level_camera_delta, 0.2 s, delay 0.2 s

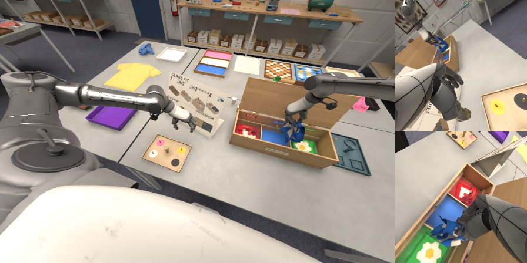R 512 542 434, 44 88 -16, -84 47 28, 0, tips 17 40 135, 25 54 136, 7 56 136, -12 52 132. L -74 577 425, 0 100 0, -100 0 9, 65, tips 12 -11 134, 25 -91 135, 7 -91 135, -11 -92 131. Base. Head 20 54. Camera 741, 0 82 58, 100 0 0

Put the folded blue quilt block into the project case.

R515558494497500491500t503525490i496487494m499492496r500500500 L500500499t500500500i500500500m500500500r500500500 B500500500
